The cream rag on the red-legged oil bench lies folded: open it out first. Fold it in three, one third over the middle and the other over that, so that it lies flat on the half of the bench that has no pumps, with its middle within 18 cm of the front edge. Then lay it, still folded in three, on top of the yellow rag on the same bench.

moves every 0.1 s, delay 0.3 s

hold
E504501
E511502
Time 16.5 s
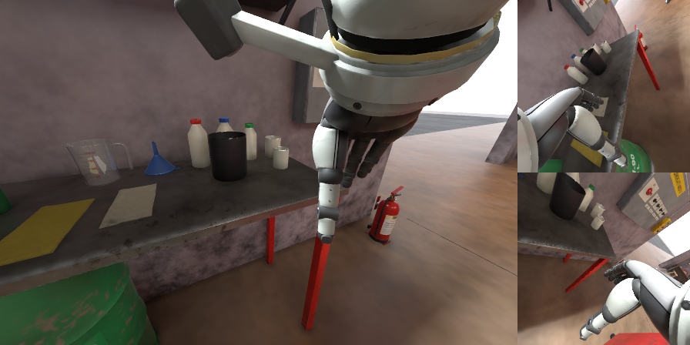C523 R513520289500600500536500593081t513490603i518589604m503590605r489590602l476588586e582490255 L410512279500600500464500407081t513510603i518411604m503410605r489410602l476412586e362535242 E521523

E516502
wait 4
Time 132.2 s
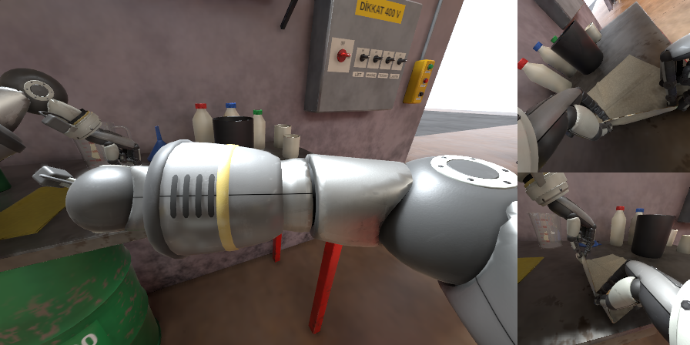C524 R431549326440575526520483596000t512533605i514543605m506538553r492536547l482535543e531518278 L416540348497600496435495424000t512466604i514454604m506463552r491464547l482465543e370531272 E524524

hold
hold
hold
hold
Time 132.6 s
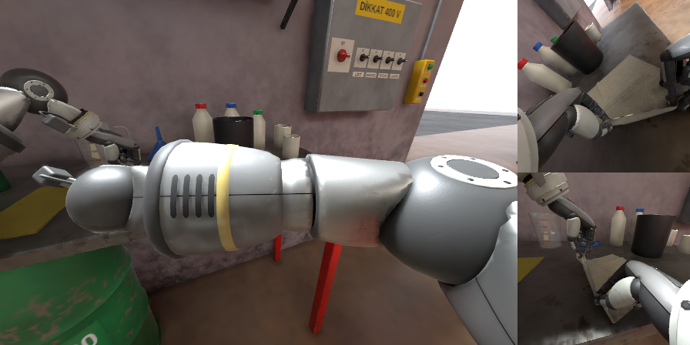C524 R431549326440575526520483596000t512533605i514543605m506538553r492536547l482535543e531518278 L416540348497600496435495424000t512466604i514454604m506463552r491464547l482465543e370531272 E524524

hold
hold
hold
hold
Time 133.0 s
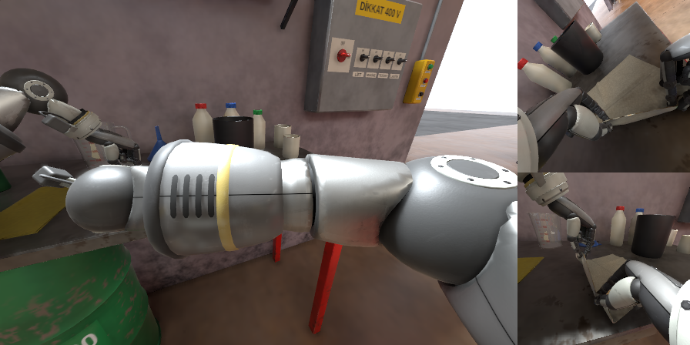C524 R431549326440575526520483596000t512533605i514543605m506538553r492536547l482535543e531518278 L416540348497600496435495424000t512466604i514454604m506463552r491464547l482465543e370531272 E524524

hold
hold
hold
hold
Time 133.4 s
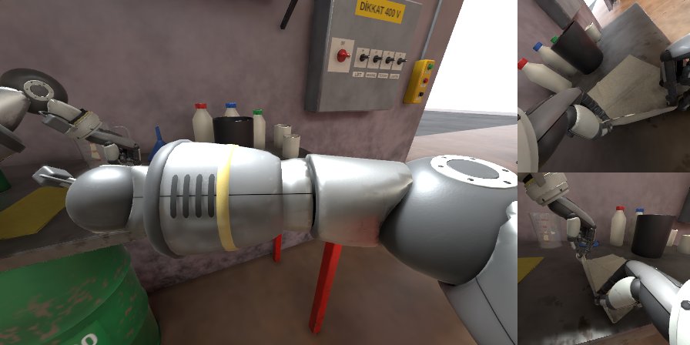C524 R431549326440575526520483596000t512533605i514543605m506538553r492536547l482535543e531518278 L416540348497600496435495424000t512466604i514454604m506463552r491464547l482465543e370531272 E524524

hold
hold
hold
hold
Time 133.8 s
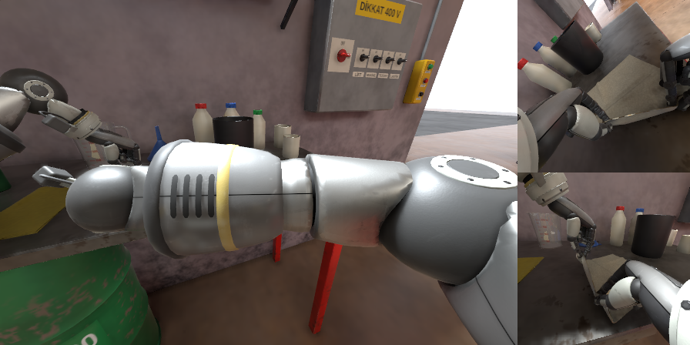C524 R431549326440575526520483596000t512533605i514543605m506538553r492536547l482535543e531518278 L416540348497600496435495424000t512466604i514454604m506463552r491464547l482465543e370531272 E524524

hold
hold
hold
hold
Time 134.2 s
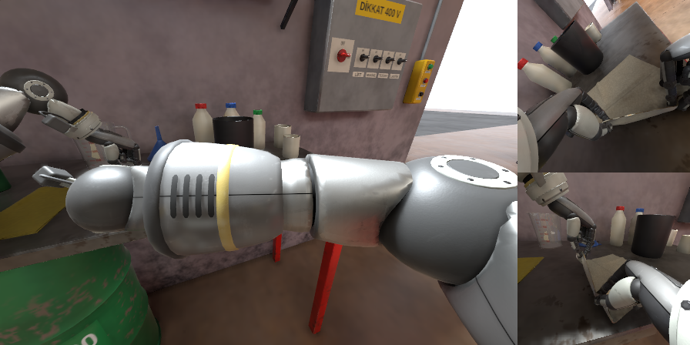C524 R431549326440575526520483596000t512533605i514543605m506538553r492536547l482535543e531518278 L416540348497600496435495424000t512466604i514454604m506463552r491464547l482465543e370531272 E524524

hold
hold
hold
hold
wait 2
